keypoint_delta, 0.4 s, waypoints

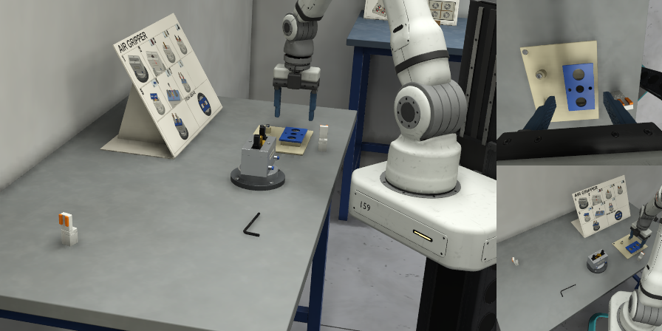R 141 603 1856, 0 100 0, 98 0 -22, 76. Base. Camera 681, 1 37 93, 100 -4 0

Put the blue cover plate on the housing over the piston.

R500546500 B500500500
